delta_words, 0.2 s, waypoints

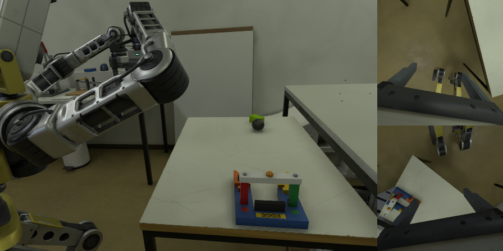R -127 143 710, 0 100 0, -68 0 73, 110. L -303 179 1078, 0 100 0, 68 0 -73, 110. Base. Camera 1169, -2 35 94, 100 6 0

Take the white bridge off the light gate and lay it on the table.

R near 1 tipaway 0 L up 1 near 1 tipaway 0 B499500499
